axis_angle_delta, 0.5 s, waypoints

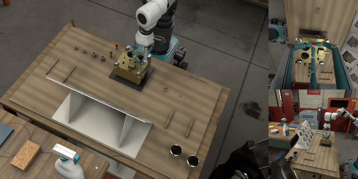R 609 159 137, 0 0 -100, 94 -33 0, 7, tips 0 -9 199, 9 5 199, -9 6 199. Base. Camera 1451 535 1250, -51 -24 -83, -51 86 7

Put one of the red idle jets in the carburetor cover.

position: 0.0 0.0 -1.0; gripper: 0.0; thumb: 0.0 1.1 -0.4; index: -1.5 -0.8 -0.6; middle: 1.5 -0.8 -0.6
